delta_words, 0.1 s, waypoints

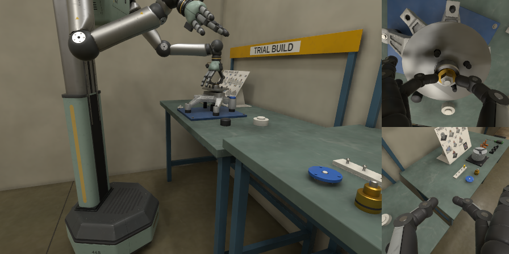R 100 -105 762, 74 54 -40, -48 0 -88, 25, tips 0 -22 145, 23 100 131, 0 21 147, -23 102 129. L 159 122 1410, 0 100 0, 85 0 53, 26, tips 0 25 130, 23 -87 140, 0 -19 131, -23 -87 141. Base. Camera 1088, 0 28 96, 100 -1 0

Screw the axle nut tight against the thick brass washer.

R right 0 tipaway 0 close 1t500499500i500503498m500500500r500500500 L right 0 cw 3 close 15t500480488i500505503m500528480r500505503 B500501499
